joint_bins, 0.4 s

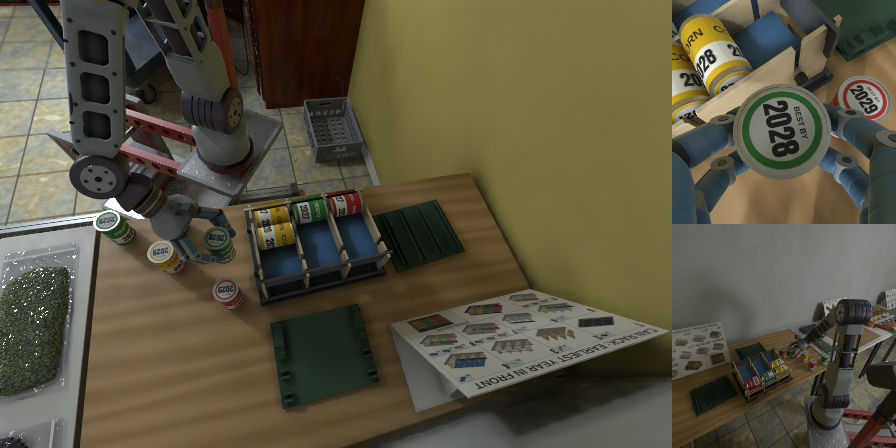R joints 84 6 134 56 54 -39, 527 -342 914, 67 5 -74, 8 -100 1, 40, tips 18 -29 146, 18 28 146, -18 30 146, -18 -31 146. Torso joints 261. Base. Camera 791 -529 1561, -6 47 -88, 93 34 12

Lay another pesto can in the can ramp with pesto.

79 110 104 62 106 213 51 128 128 128 128 128 128 128 128 128 128 128 128 128 128 128 128
